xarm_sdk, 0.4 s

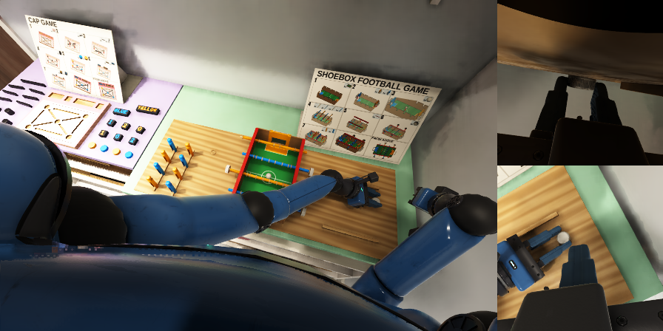R 428 -383 195, 48 -15 -87, -31 -95 0, 0. L 484 -345 29, 13 -86 -49, 99 14 1, 29. Base. Camera 93 18 794, 46 13 -88, 28 -96 0
right.set_servo_cartesian([428.1, -382.9, 195.3, -179.9, -30.0, -17.9])
right.set_gripper_position(0)
left.set_servo_cartesian([484.3, -345.2, 28.9, 178.9, 60.9, 97.2])
left.set_gripper_position(260)
base.move(0.0, 0.0, 0.0)

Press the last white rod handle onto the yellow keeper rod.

right.set_servo_cartesian([428.1, -382.7, 195.4, -179.8, -30.0, -17.8])
right.set_gripper_position(1)
left.set_servo_cartesian([492.3, -287.0, 69.6, 163.2, 52.0, 67.1])
left.set_gripper_position(174)
base.move(0.1, 0.1, 0.0)
